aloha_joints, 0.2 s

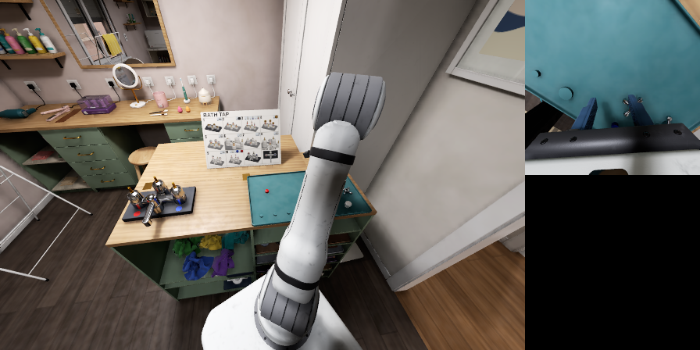R joints 54 25 112 0 44 -75, 339 -390 69, -1 1 -100, 36 -93 -1, 52. Torso joints 480. Base. Head -31 43. Camera -5 107 657, 63 -38 -68, -51 -86 0
[0.950, 0.435, 1.957, 0.002, 0.764, -1.316, 0.47, 0.480, 0.000, 0.000, 0.000, -0.539, 0.745]

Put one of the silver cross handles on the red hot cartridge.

[1.017, 0.487, 1.892, -0.001, 0.771, -1.397, 0.47, 0.480, 0.000, 0.000, 0.000, -0.537, 0.745]
